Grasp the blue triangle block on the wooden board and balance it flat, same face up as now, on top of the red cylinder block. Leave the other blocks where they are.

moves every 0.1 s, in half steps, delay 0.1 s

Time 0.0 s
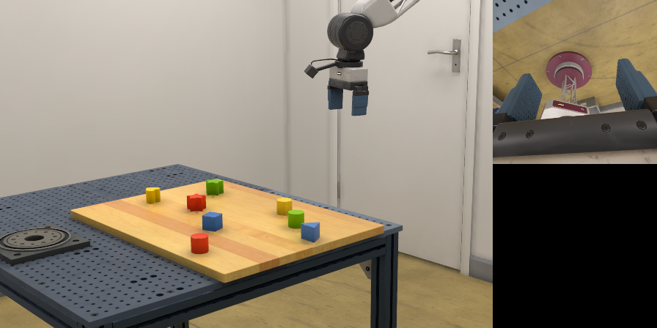C513 R561584759497600501455498589094e693453788

hold
R498502486495498503500
R491508462487496506500
R486512438480494510500
R482514422473492513500
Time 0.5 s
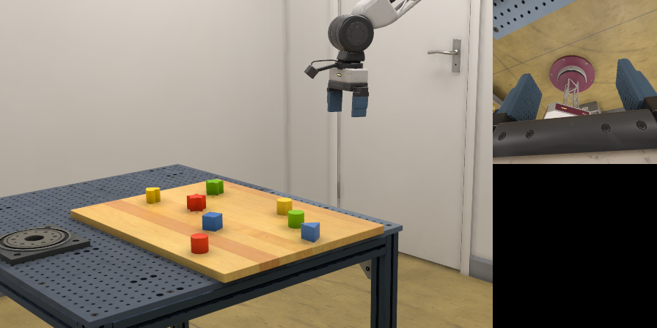C513 R559586752493599493453503588094e692453787

R482514416470492517500
R482516416470492521500
R482516416471494523500
R479516415471498523500
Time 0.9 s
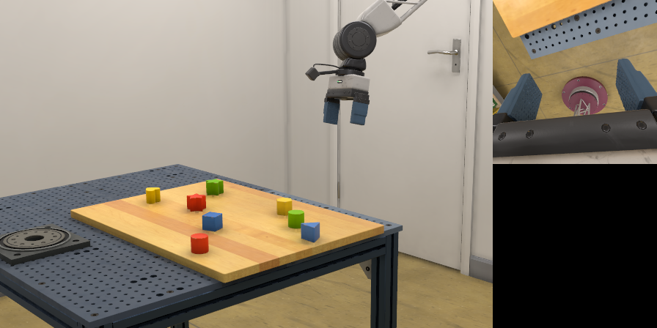C513 R555589734481594472447514583094e690455785

R479514415473502526500
R478516413475504527500
R476516409478508528500
R474520408481512529476
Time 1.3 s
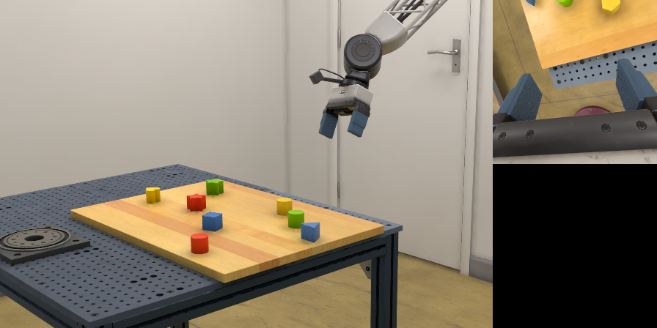C513 R550592716463582457446519582094e688458780

R474522404483518530500
R471526398489524528500
R472528400496528524500
R473532402501530520500
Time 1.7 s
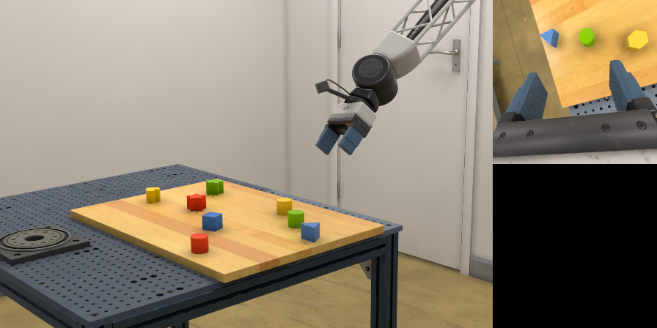C513 R544598695441570459456515589070e684467771

R476528414504526513500
R481524433505520506500e458506440
R484520448506516504500e465506450
R486520453505516502500e469510455
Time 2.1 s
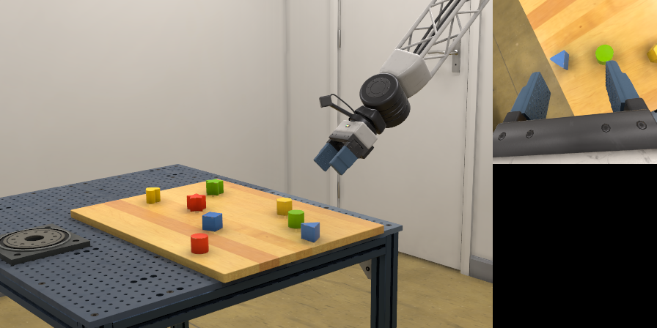C513 R540603680432567472470510595070e676470759

R486524451507516501500e470516452
R480532445508516498500e465526446
R479540443509516496500e460530439
R480540454509514496500
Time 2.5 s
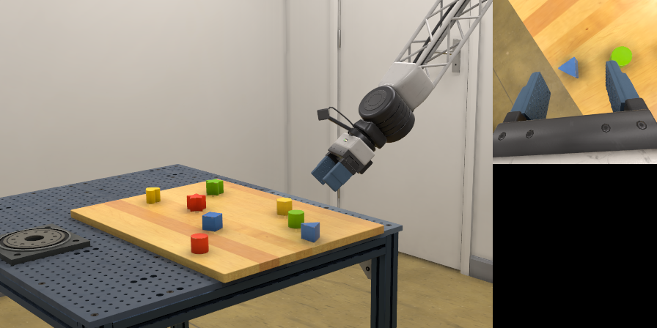C513 R536609669430569484482504598070e669475748

R485536469509510496500
R488528484505506497500
R491520491504504498500
hold
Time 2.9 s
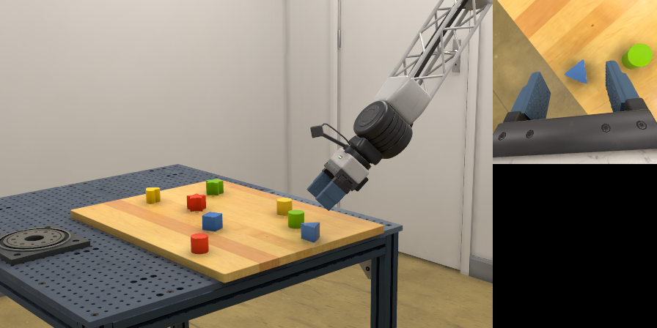C513 R533616665431572491487500599070e663479741

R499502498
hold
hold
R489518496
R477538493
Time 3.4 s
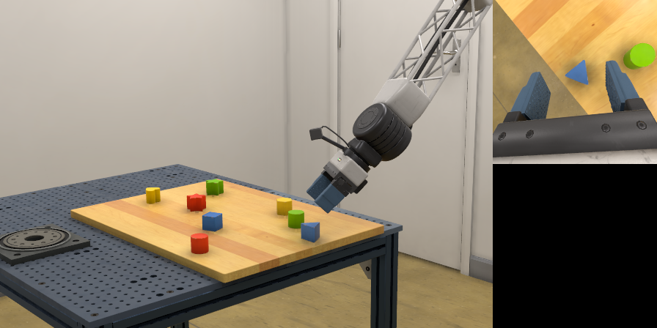C513 R533616664431572491487500599070e662480740

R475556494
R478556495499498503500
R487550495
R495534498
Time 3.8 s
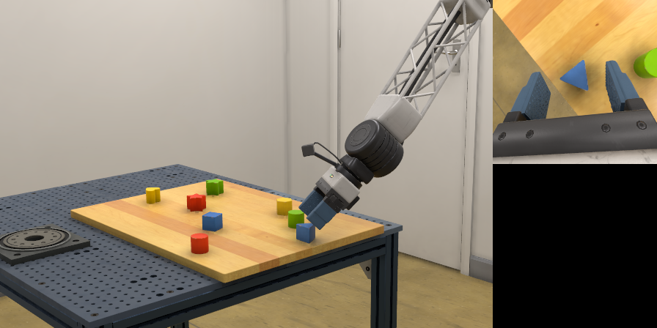C513 R528628663430571491487500599070e656488737

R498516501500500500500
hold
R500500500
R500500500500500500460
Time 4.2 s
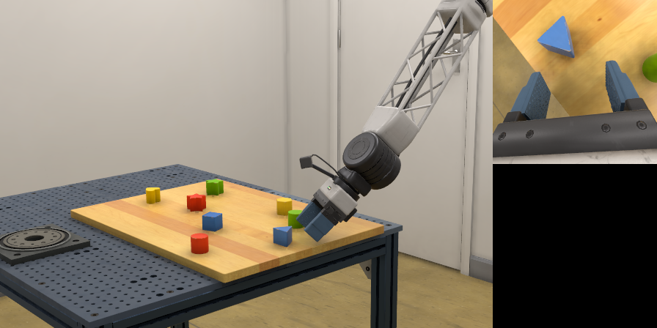C513 R528631663430571491487500599070e655489736

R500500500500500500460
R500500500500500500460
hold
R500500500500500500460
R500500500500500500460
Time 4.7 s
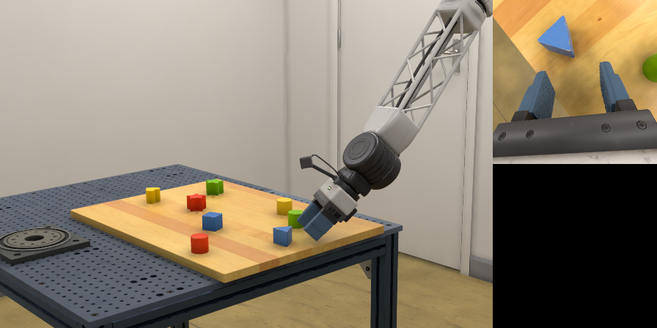C513 R528631663430571491486500599043e655489736

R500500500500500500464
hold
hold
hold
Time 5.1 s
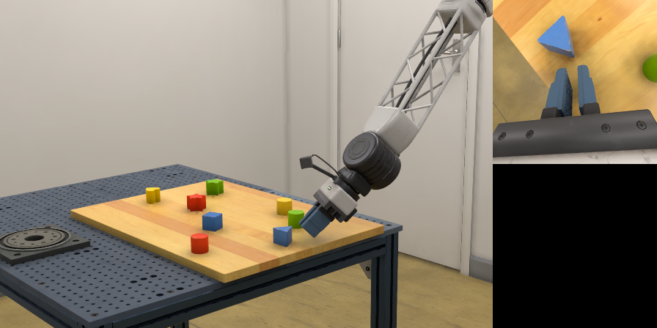C513 R528631663430571491486500599000e655489736

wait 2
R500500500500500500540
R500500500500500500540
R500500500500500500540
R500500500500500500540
